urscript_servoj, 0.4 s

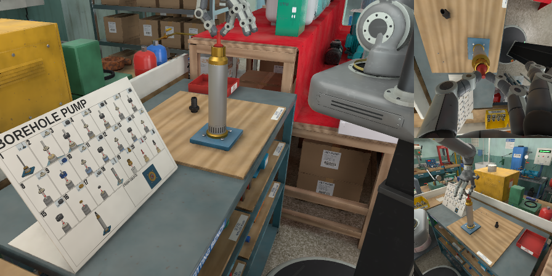R joints 4 10 26 108 -28 81 158, 479 147 375, -9 -3 -100, -92 -38 9, 7, tips 0 -15 176, 30 98 175, 0 15 178, -30 97 175. Torso joints 880. Base. Camera -238 860 546, 65 -60 -47, -68 -73 0
servoj([0.0745, 0.1735, 0.4536, 1.8788, -0.4813, 1.4187, 2.7493])
rq_move(243)
set_thumb([0.000, -0.015, 0.176])
set_index([0.030, 0.098, 0.175])
set_middle([0.000, 0.015, 0.178])
set_ring([-0.030, 0.097, 0.175])
set_torso([0.880])
set_base([0.000, 0.000, 0.0000])

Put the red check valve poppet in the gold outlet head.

servoj([0.0685, 0.1918, 0.4497, 1.9038, -0.4717, 1.3656, 2.7764])
rq_move(255)
set_thumb([0.000, -0.010, 0.174])
set_middle([0.000, 0.006, 0.175])
set_base([0.000, 0.000, 0.0001])
